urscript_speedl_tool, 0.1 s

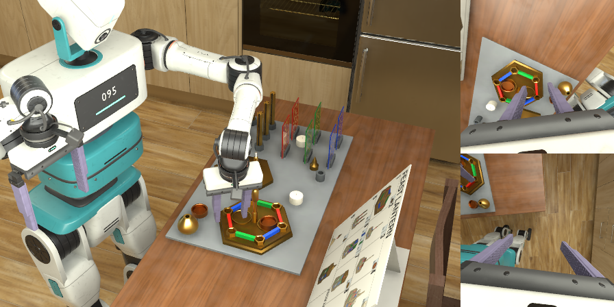R -360 830 918, 0 100 0, -57 0 -82, 128. L -8 1013 1081, -4 98 22, -98 0 -22, 56. Base. Camera 1997, -1 61 79, 100 1 0

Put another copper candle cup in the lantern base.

speedl(in_tool([0.000, 0.005, -0.001, 0.00, 0.00, 0.00]), a=5) # right
rq_move(0) # right
speedl(in_tool([-0.061, 0.057, 0.020, 0.14, -0.01, 0.66]), a=5) # left
rq_move(144) # left
set_base([0.000, 0.000, 0.00])
